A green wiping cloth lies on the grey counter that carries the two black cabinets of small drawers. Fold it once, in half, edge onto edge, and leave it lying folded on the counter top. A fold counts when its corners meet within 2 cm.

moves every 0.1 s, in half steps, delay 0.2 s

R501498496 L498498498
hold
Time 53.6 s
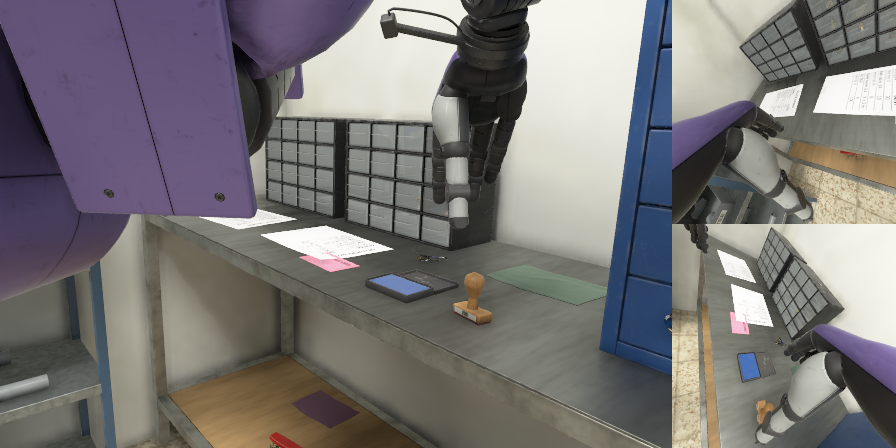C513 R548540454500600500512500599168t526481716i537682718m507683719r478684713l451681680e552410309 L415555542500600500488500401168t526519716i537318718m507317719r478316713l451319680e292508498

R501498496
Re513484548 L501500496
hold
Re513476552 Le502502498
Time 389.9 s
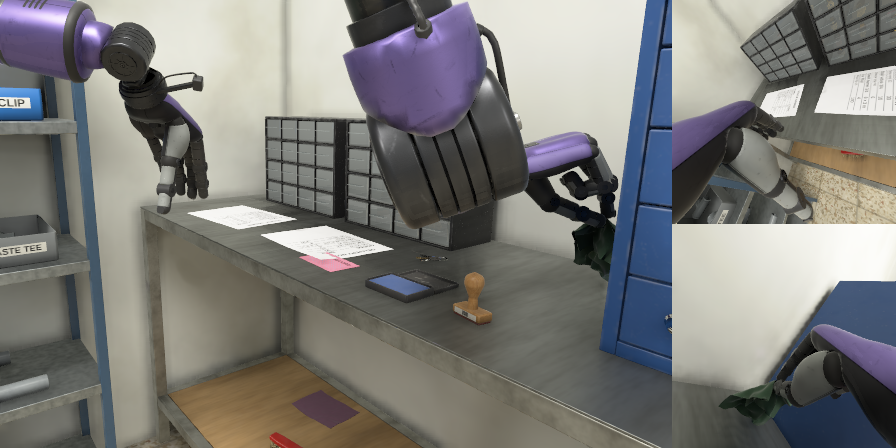C513 R625551487572569501569428501000t526572716i529595718m512578610r482575598l461573589e525513362 L414555542500600500488500401168t526519716i537318718m507317719r478316713l451319680e292456479

hold
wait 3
R499504496500504500500
R498508498500508500500
R494514499500510500500
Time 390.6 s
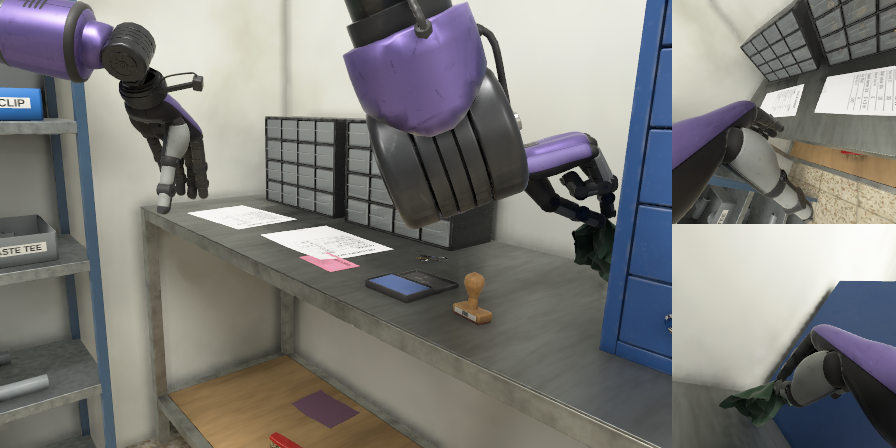C513 R625551487572569501569428501000t526572716i529595718m512578610r482575598l461573589e524513363 L414555542500600500488500401168t526519716i537318718m507317719r478316713l451319680e292456479

R488516500500512500500
R482514499498514500500
R480510501498514500500
R478506501500510500500
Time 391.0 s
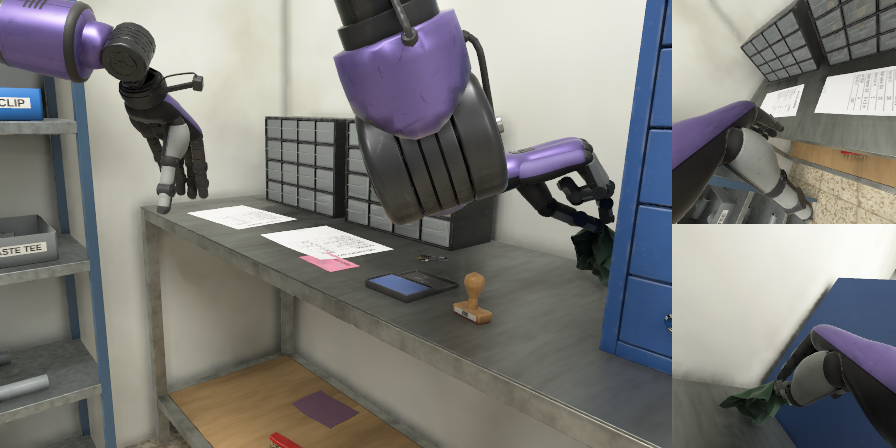C513 R624554487572569496569428496000t526572716i529595718m512578610r482575598l461573589e521513368 L414555542500600500488500401168t526519716i537318718m507317719r478316713l451319680e292456479

R476504501500506502500
R476502499500504502500
R476502497500504500500
R476504497500504500500
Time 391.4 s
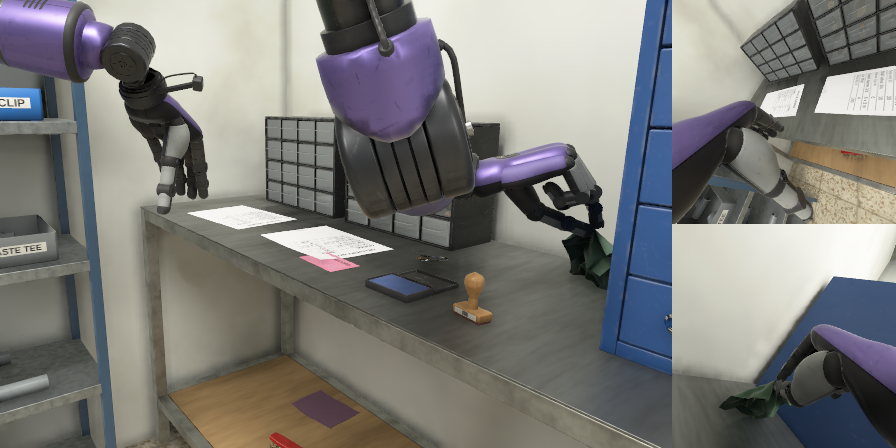C513 R620556487572569491568428491000t526572716i529595718m512578610r482575598l461573589e517513374 L414555542500600500488500401168t526519716i537318718m507317719r478316713l451319680e292456479

R476504499498504500500
R478502499498504500500
R476502499500504500500
R476502499500504502500
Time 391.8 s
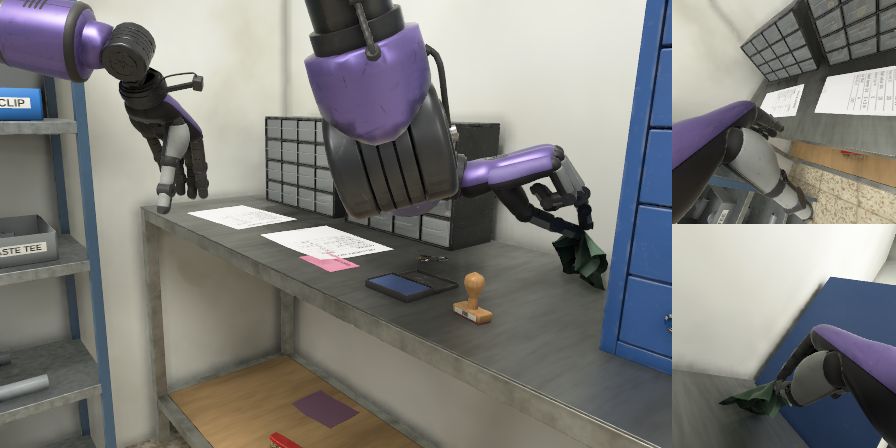C513 R615556487571569489568428489000t526572716i529595718m512578610r482575598l461573589e514514376 L414555542500600500488500401168t526519716i537318718m507317719r478316713l451319680e292456479

R476502499500506502500
R478502499
R478502499500504500500
R478504497501502506500
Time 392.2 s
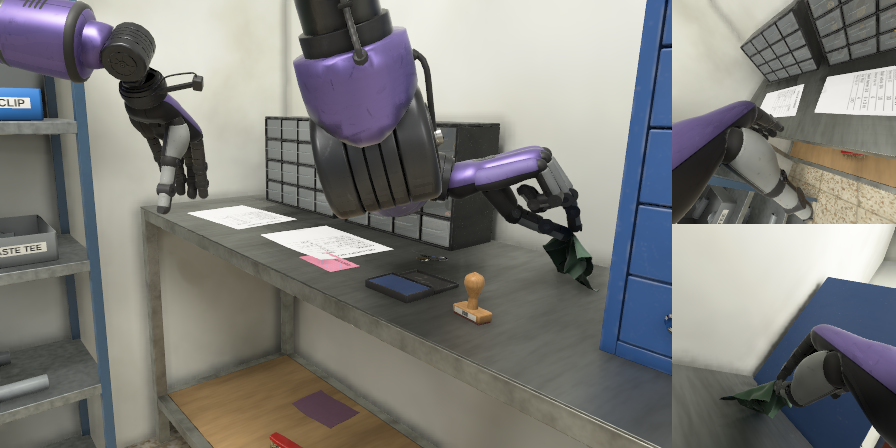C513 R609557487571569486568428487000t526572716i529595718m512578610r482575598l461573589e510515379 L414555542500600500488500401168t526519716i537318718m507317719r478316713l451319680e292456479

R478502495503502510500
R478502495502500512500
R478502497502500514500
R478504497502500514500e494494527
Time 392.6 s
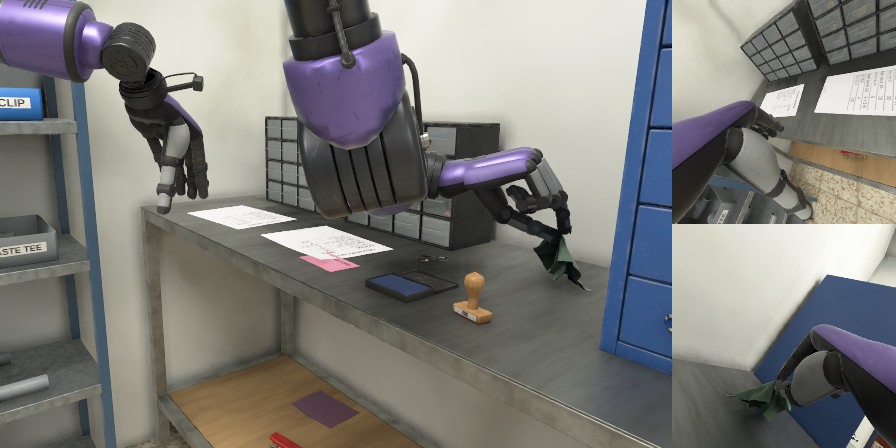C513 R604558487567573486571431485000t526572716i529595718m512578610r482575598l461573589e507516379 L414555542500600500488500401168t526519716i537318718m507317719r478316713l451319680e292456479

R478502497504502513500
R478502495502502512500
R478502497502500512500
R478502497502500512500
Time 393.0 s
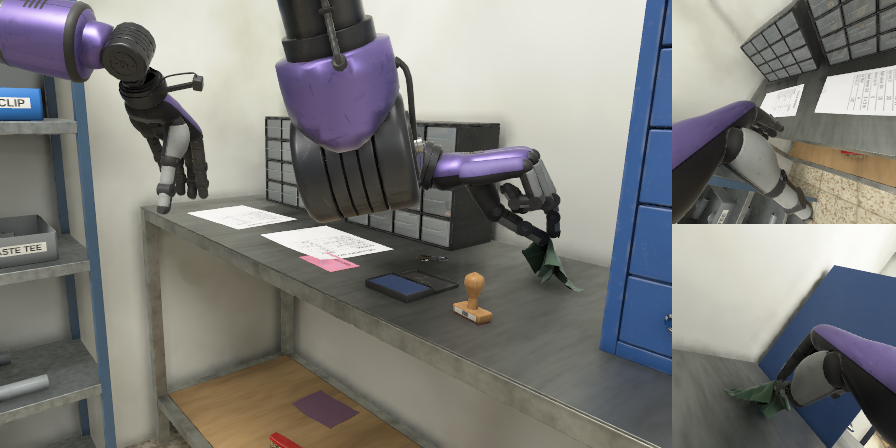C513 R599560487559580488578440483000t526572716i529595718m512578610r482575598l461573589e505516378 L415555542500600500488500401168t526519716i537318718m507317719r478316713l451319680e292456479

R480504497502500512500
R484502496503500510500
R488502496501502506500
hold
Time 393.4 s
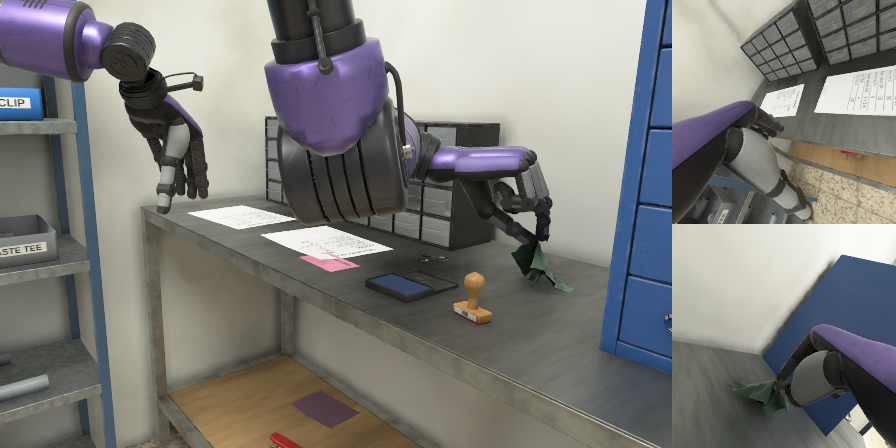C513 R594561487551585489584448483000t526572716i529595718m512578610r482575598l461573589e502517377 L414555542500600500488500401168t526519716i537318718m507317719r478316713l451319680e292456479

R496498499500500500500
hold
hold
hold
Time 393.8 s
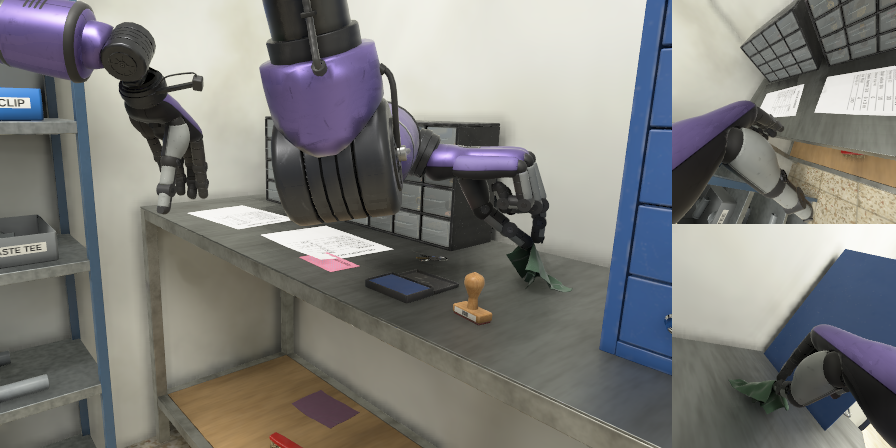C513 R593562487549586489584449482000t526572716i529595718m512578610r482575598l461573589e502517377 L414555542500600500488500401168t526519716i537318718m507317719r478316713l451319680e292456479

hold
hold
hold
hold
R503498496501500508500
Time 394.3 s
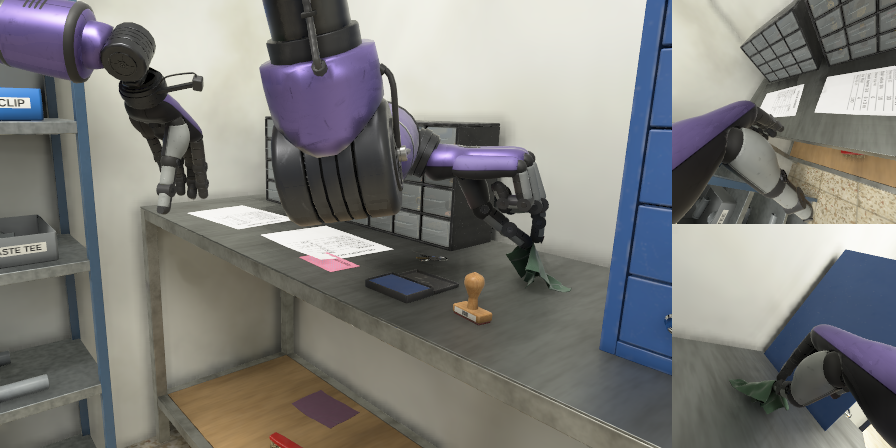C513 R593562487549586489584449483000t526572716i529595718m512578610r482575598l461573589e502517377 L414555542500600500488500401168t526519716i537318718m507317719r478316713l451319680e292456479

R506496497504500517500
R510492497507500525500
R511492495508500531500
R511492495507500533500
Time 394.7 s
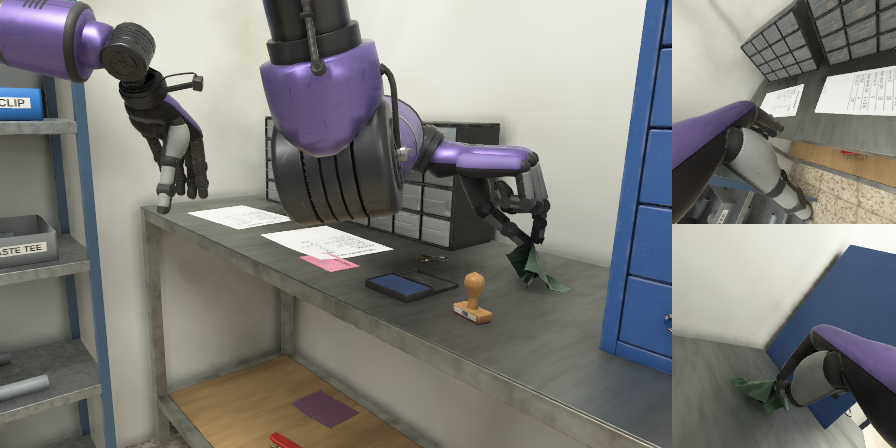C513 R593562487542590491588457482000t526572716i529595718m512578610r482575598l461573589e502517377 L414555542500600500488500401168t526519716i537318718m507317719r478316713l451319680e292456479

R510492497507502533500
R510492497508502531500t502517494
R510492497508500531500
R511494493506500531500e528478548
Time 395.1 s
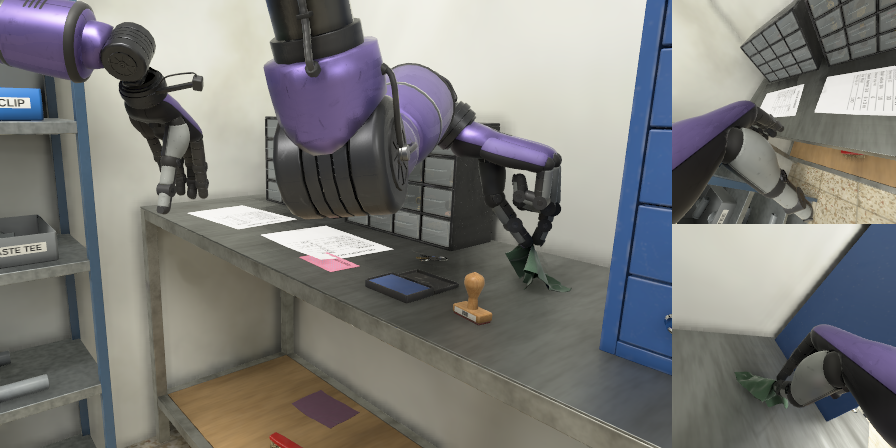C513 R594562487521598495596478480000t526571716i529595718m512578610r482575598l461573589e503516380 L414555542500600500488500401168t526519716i537318718m507317719r478316713l451319680e292456479

R513494496506500531500
R515494496507500533500
R512496498507500533500
R510494497506502527500
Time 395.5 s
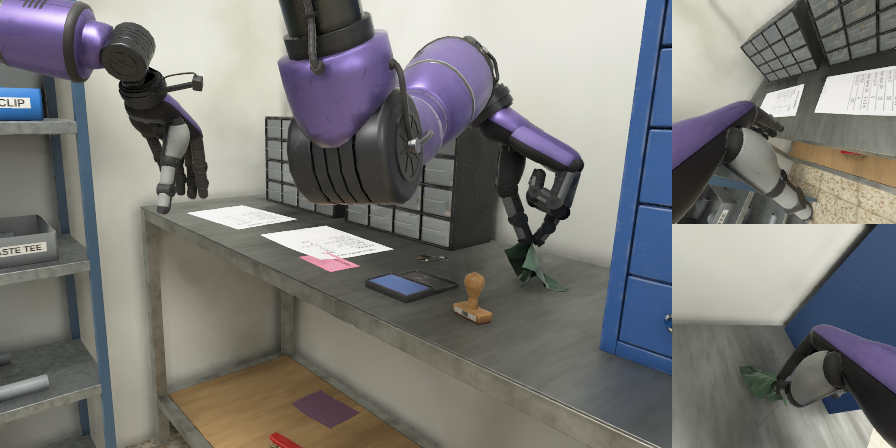C513 R595561487493600501598507480000t526571716i529595718m512578610r482575598l461573589e508513386 L414554542500600500488500401168t526519716i537318718m507317719r478316713l451319680e292456479

R509496495505502521500
R505498497504500515500
R503498496503500510500
hold
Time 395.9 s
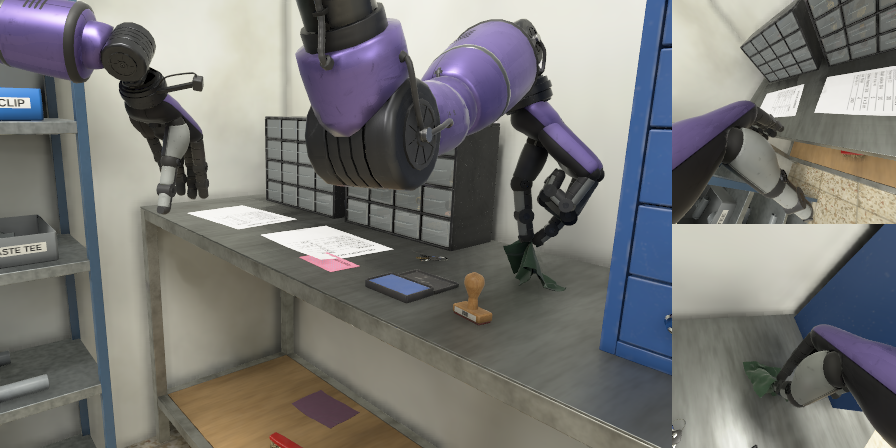C513 R595561487473596506594528480000t526571716i529595718m512578610r482575598l461573589e512510391 L414555542500600500488500401168t526519716i537318718m507317719r478316713l451319680e292456479

hold
hold
R500498498500500500500
hold
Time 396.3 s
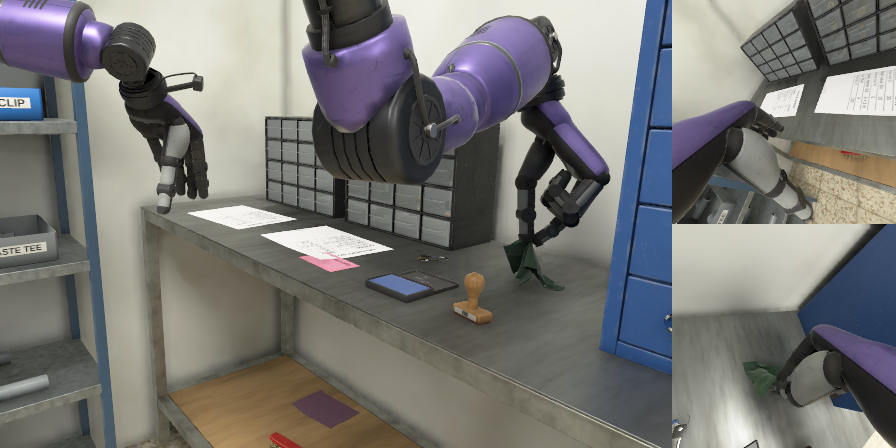C513 R595560487469595507593531481000t526571716i529595718m512578610r482575598l461573589e513509392 L414555542500600500488500401168t526519716i537318718m507317719r478316713l451319680e292456479

hold
hold
R499498496
hold
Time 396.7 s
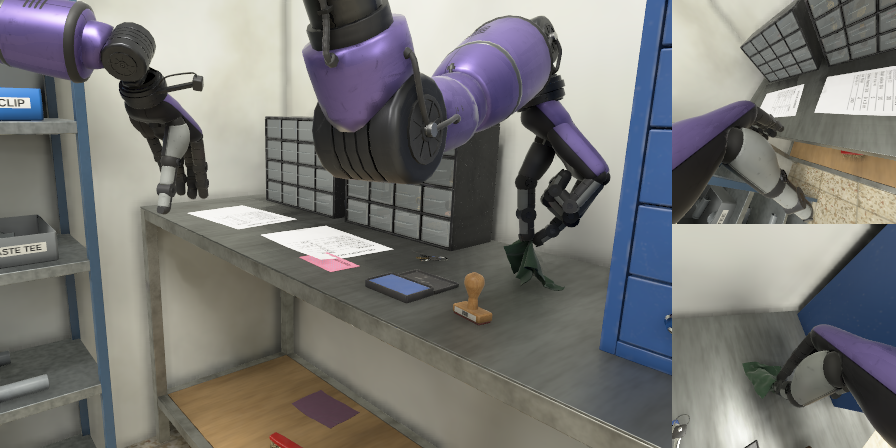C513 R596560487469595506593532481000t526571716i529595718m512578610r482575598l461573589e513509392 L415555542500600500488500401168t526519716i537318718m507317719r478316713l451319680e292456479

hold
R504500499500500502500
R508500499501500504500
R516500500501500508500
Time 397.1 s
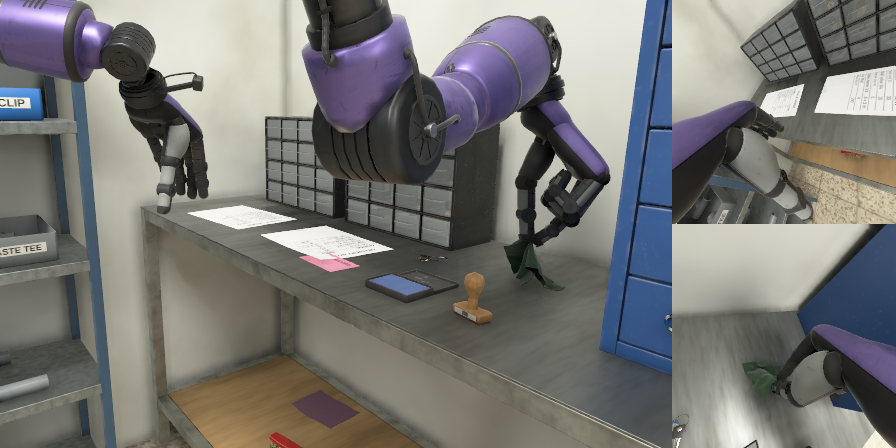C513 R596560487469595506593531481000t526571716i529595718m512578610r482575598l461573589e513509392 L414555542500600500488500401168t526519716i537318718m507317719r478316713l451319680e292456479

R524502499503500510500
R528500502504500513500
R526500500504500513500
R522498501503500510500
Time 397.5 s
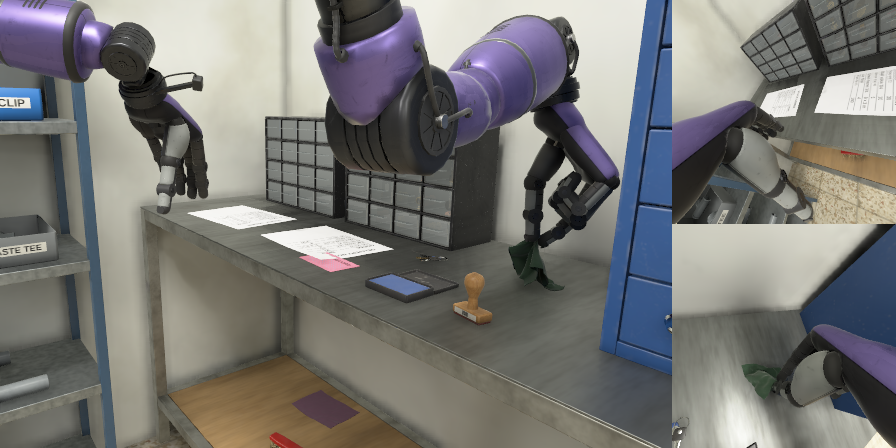C513 R599561488463593507591538481000t526571716i529595718m512578610r482575598l461573589e516507395 L414555542500600500488500401168t526519716i537318718m507317719r478316713l451319680e292456479

R518498501503502506500
R512500500501502504500
R510498497502500502500
R506496497502500500500
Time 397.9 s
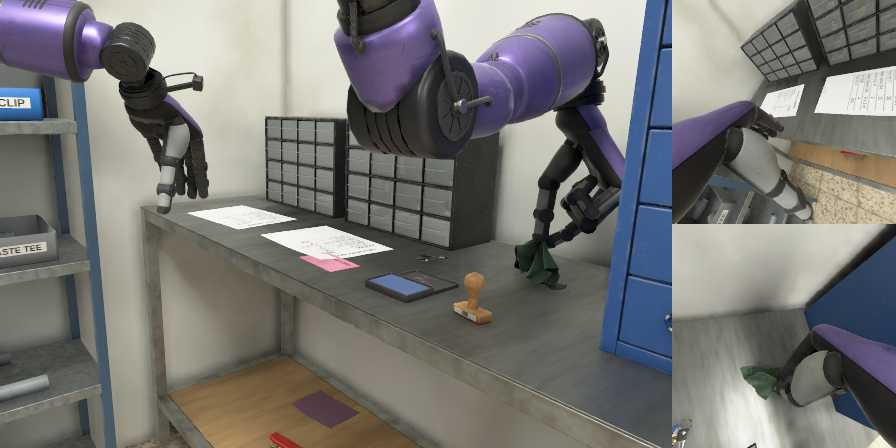C513 R603562489454588509586547482000t526571716i529595718m512578610r482575598l461573589e523502399 L414555542500600500488500401168t526519716i537318718m507317719r478316713l451319680e292456479

hold
R498500498
hold
hold
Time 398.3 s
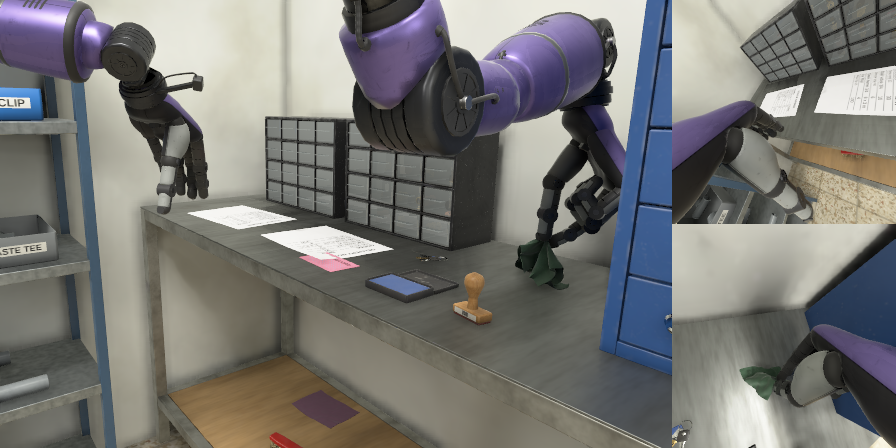C513 R604561489453588509586548482000t526571716i529595718m512578610r482575598l461573589e524501399 L415555542500600500488500401168t526519716i537318718m507317719r478316713l451319680e292456479

hold
hold
hold
hold
R498496502500502500500
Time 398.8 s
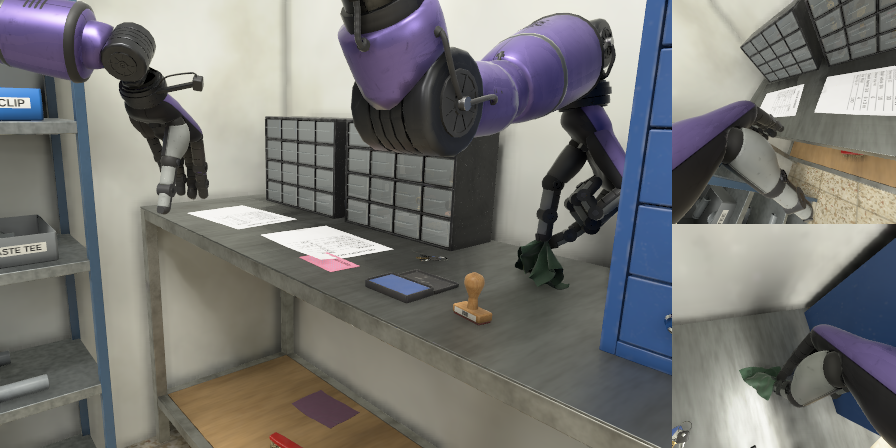C513 R604561489454588509586547482000t526571716i529595718m512578610r482575598l461573589e524502399 L414555542500600500488500401168t526519716i537318718m507317719r478316713l451319680e292456479

R499494506
R499492510500502500500
R498492514500504500500
R497492518
R497492518500504498500
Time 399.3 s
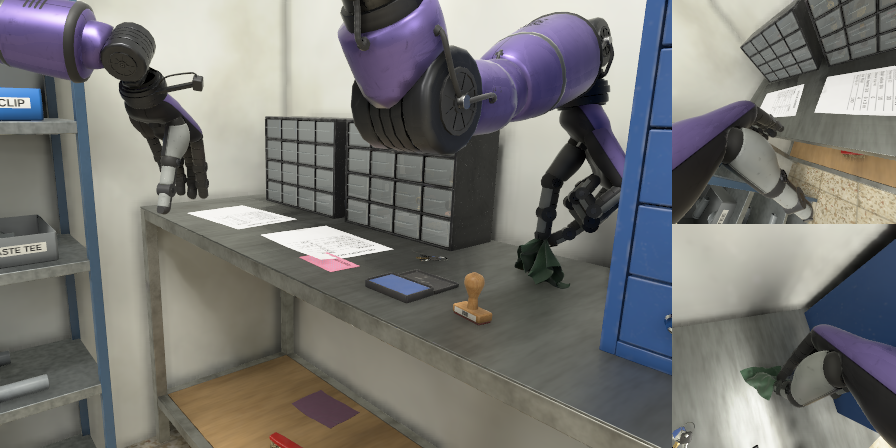C513 R604561490454588510586547481000t526571716i529595718m512578610r482575598l461573589e524501400 L414555542500600500488500401168t526519716i537318718m507317719r478316713l451319680e292456479

R498492516500504498500
R496494516500504500500
R496496518502504500500
R496496518502504498500
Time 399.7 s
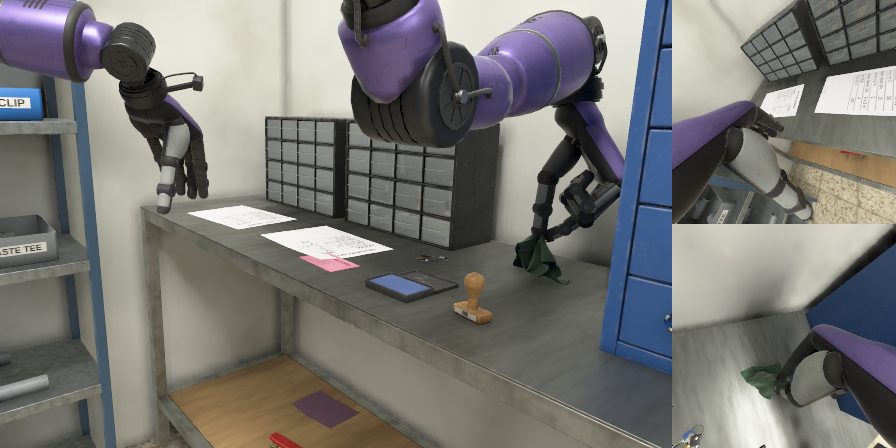C513 R604560494455588511586547478000t526571716i529595718m512578610r482575598l461573589e524499404 L414555542500600500488500401168t526519716i537318718m507317719r478316713l451319680e292456479

R496496514500504498500
R496496512500504498500
R497498508
R497500504502502500500
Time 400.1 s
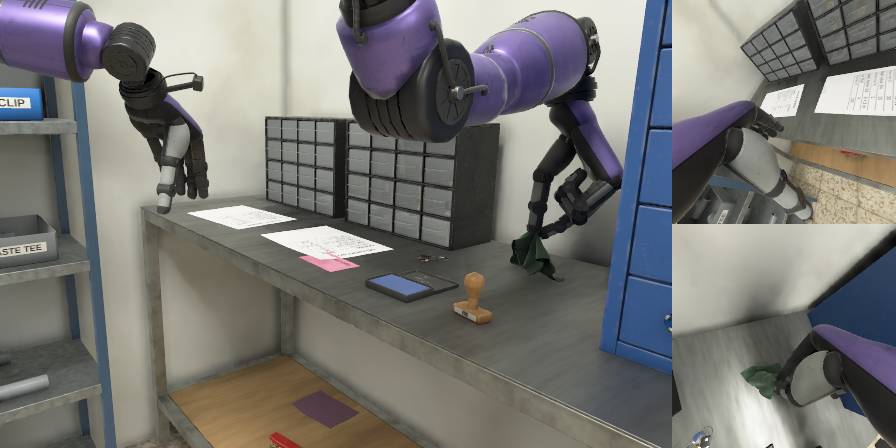C513 R603559499455589513585546475000t526571716i529595718m512578610r482575598l461573589e523497407 L414555542500600500488500401168t526519716i537318718m507317719r478316713l451319680e292456479

R500498502
hold
hold
hold
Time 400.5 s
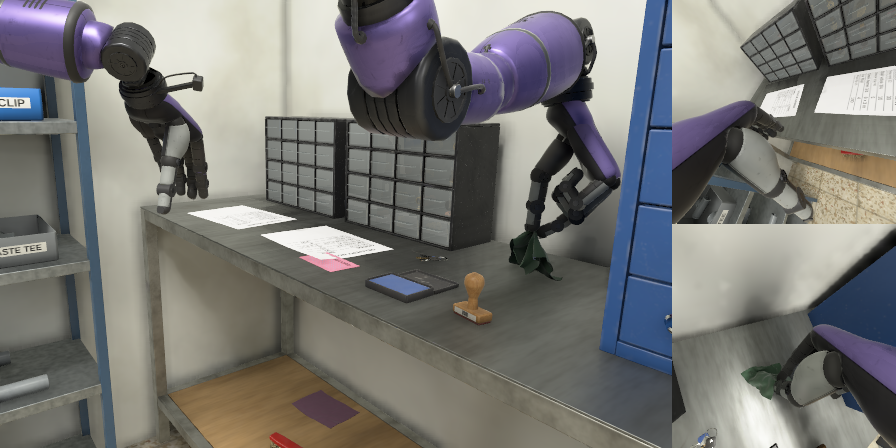C513 R603559500455588514585547474000t526571716i529595718m512578610r482575598l461573589e523497408 L414555542500600500488500401168t526519716i537318718m507317719r478316713l451319680e292456479

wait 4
R499498496
R501494494
R503492490500498502500
R504488484500496502500
R505486480500494502500
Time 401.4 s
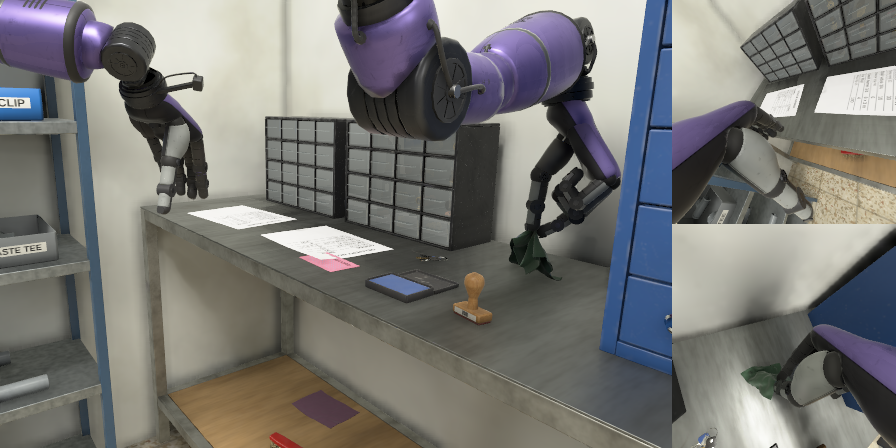C513 R603559500456589514585547474000t526571716i529595718m512578610r482575598l461573589e523497408 L414555542500600500488500401168t526519716i537318718m507317719r478316713l451319680e292456479

R505486478499494504500
R503488478501494504500
R503490478501494504500
R501492478
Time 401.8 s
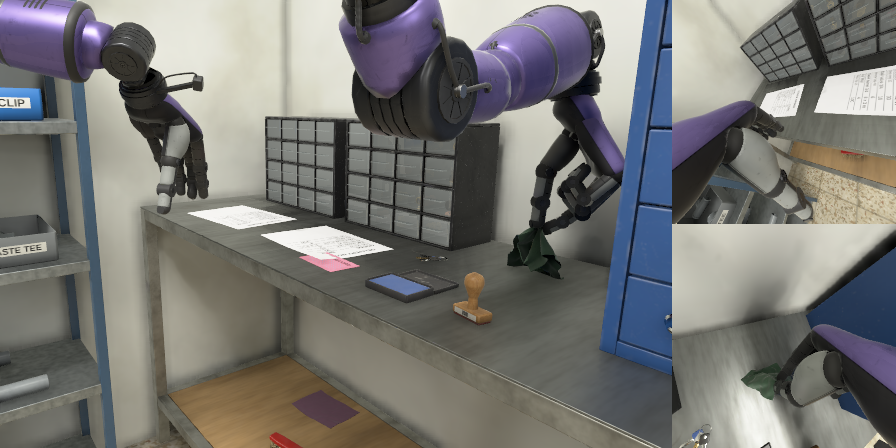C513 R604556497454588512585548477000t526571716i529595718m512578610r482575598l461573589e524497406 L414555542500600500488500401168t526519716i537318718m507317719r478316713l451319680e292456479

R499492480500496502500
R496494483500496502500
R498496488500496502500
R499498490
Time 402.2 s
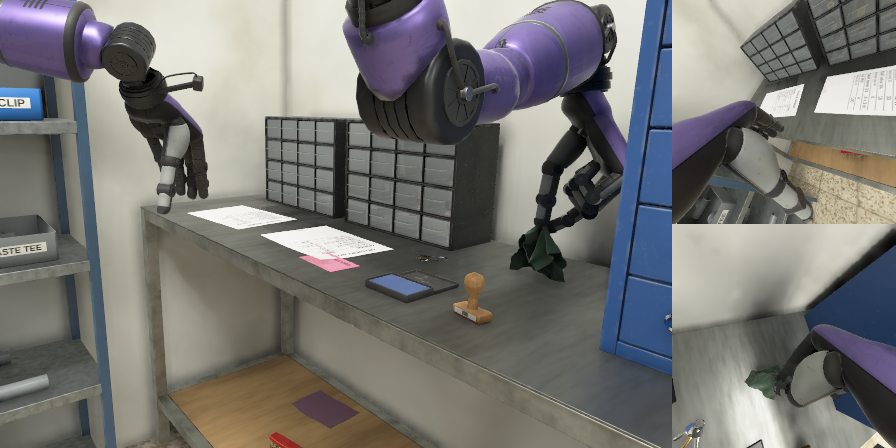C513 R605555493452587511585549481000t526571716i529595718m512578610r482575598l461573589e525499403 L414555542500600500488500401168t526519716i537318718m507317719r478316713l451319680e292456479

hold
R499498496500500502500
hold
hold
